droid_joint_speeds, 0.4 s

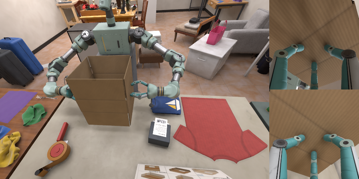R joints 54 47 -58 83 -44 70 151, 531 -116 1025, 1 100 0, 98 -1 20, 58, tips 0 -37 146, 32 19 146, -33 18 146. L joints 60 55 -68 77 -38 84 -43, 519 201 1024, -1 -100 0, 98 -1 20, 63, tips 0 39 147, 35 -20 147, -34 -19 147. Torso joints 352. Base. Camera 1032 293 1561, -70 -11 -71, -9 99 -7

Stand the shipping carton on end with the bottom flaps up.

[-0.01, -0.02, -0.07, -0.07, 0.03, 0.04, 0.15, 0.57, 0.000, 0.000, 0.000, 0.000, 0.000, 0.000, 0.000, 0.000, 0.000, -0.03, -0.01, -0.06, -0.03, 0.04, -0.01, 0.20, 0.57, 0.000, 0.000, 0.000, 0.000, 0.000, 0.000, 0.000, -0.004, 0.000, 0.000, 0.000, 0.000, 0.000]
